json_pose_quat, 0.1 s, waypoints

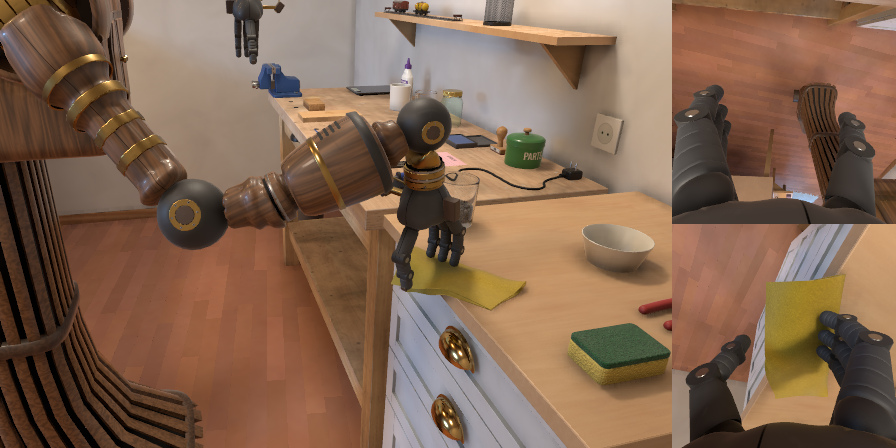R 614 -415 911, 12 5 -99, 85 52 12, 80, tips 0 -49 145, 23 48 147, 0 48 147, -23 48 147. L 434 370 1152, 0 0 -100, 0 -100 0, 126, tips 0 76 145, 23 -74 147, 0 -74 147, -23 -74 147. Camera 280 -1101 1315, 24 88 -41, 97 -25 1
{"right": {"position": [0.614, -0.415, 0.911], "rotation": [0.040, 0.489, 0.870, 0.049], "gripper": 0.080, "thumb": [0.000, -0.049, 0.145], "index": [0.023, 0.048, 0.147], "middle": [0.000, 0.048, 0.147], "ring": [-0.023, 0.048, 0.147]}, "left": {"position": [0.434, 0.370, 1.152], "rotation": [0.000, 1.000, 0.000, 0.000], "gripper": 0.126, "thumb": [0.000, 0.076, 0.145], "index": [0.023, -0.074, 0.147], "middle": [0.000, -0.074, 0.147], "ring": [-0.023, -0.074, 0.147]}}

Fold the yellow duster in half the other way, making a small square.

{"right": {"position": [0.626, -0.407, 0.907], "rotation": [0.035, 0.541, 0.839, 0.049], "thumb": [0.000, -0.050, 0.145], "ring": [-0.023, 0.046, 0.147]}, "left": {"position": [0.435, 0.370, 1.151]}}
